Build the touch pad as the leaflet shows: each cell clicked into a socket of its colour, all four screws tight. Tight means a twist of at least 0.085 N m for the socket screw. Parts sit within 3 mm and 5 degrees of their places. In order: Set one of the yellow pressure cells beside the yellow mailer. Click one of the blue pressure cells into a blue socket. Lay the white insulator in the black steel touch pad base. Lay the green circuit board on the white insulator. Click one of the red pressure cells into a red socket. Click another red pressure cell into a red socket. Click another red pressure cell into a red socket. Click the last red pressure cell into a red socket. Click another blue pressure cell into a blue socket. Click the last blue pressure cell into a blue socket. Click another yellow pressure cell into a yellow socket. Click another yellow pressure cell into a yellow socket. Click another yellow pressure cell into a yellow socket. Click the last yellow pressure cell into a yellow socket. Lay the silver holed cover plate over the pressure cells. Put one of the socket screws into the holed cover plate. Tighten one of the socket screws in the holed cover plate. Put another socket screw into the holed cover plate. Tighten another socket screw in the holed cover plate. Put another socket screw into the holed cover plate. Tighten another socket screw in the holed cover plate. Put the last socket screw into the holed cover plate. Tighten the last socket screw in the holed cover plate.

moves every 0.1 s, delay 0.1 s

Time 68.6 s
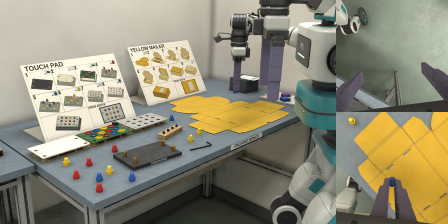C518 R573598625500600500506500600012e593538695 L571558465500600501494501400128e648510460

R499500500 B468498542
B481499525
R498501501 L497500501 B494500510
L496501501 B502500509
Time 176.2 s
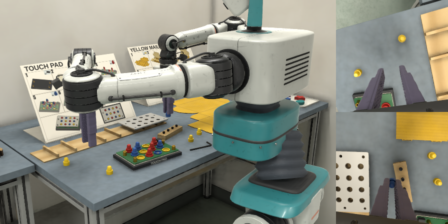C518 R500615602500600501561500421012e566538640 L435616531501600499440501580034e452555458

R496500465 L465504496
R496500464 L470510496
R496500463 L476517497e499503505
R496501462 L485523498
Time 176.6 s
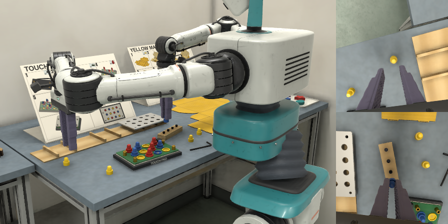C518 R498615587500600500562500421012e557538635 L420619529501600499440501580034e452556461

R496500462 L494524499
R495500463 L498518500
R495499463 L500511501
R494499463 L500505501
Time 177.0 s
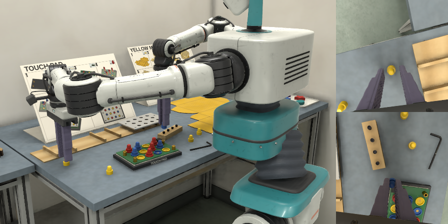C518 R496615568500600500562500421012e545537624 L418628529501600499440501580034e452559462

R494499464 L500502500
R494499464
R495500464
R496503465
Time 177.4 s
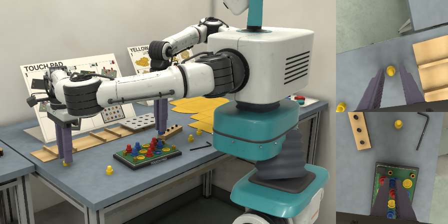C518 R493615552500600500562500421012e537537612 L418629529500600499440501580034e452559462

R496506467
R496512475
R497518484
R499516492
